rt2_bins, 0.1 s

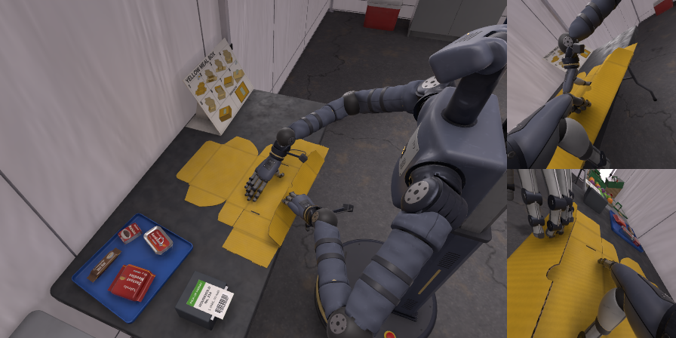R 541 2 757, 2 2 -100, 38 93 3, 96, tips 15 -37 105, 25 136 106, 3 143 111, -16 138 105, -31 125 83. L 382 103 803, 17 -17 -97, -68 69 -24, 96, tips 15 12 123, 21 -106 124, 4 -107 125, -12 -106 122, -28 -104 102. Base. Camera 260 770 1759, 28 -62 -73, -92 -38 -3

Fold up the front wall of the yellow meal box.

0 128 128 128 128 128 128 0 128 128 128 128 128 128 128 128 128 128 128 128 128 128 128 128 129 128 128 128 128 0 128 128 128 128 128 128 128 128 128 128 128 128 128 128 128 128 128 128
